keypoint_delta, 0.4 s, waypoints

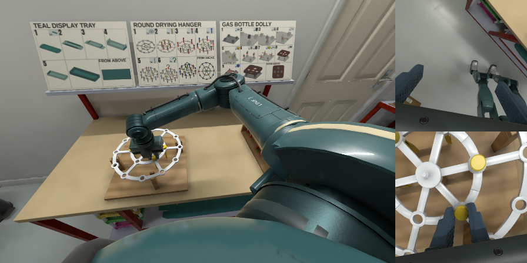R -190 460 355, -3 98 21, 99 0 12, 20. L -545 248 -26, 0 100 0, 79 0 61, 110. Base. Head -37 42. Camera 1410, 0 66 75, 100 0 0

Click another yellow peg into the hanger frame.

R501518502520499502480499497 L500500501499500499499500499 B500500500 E500500
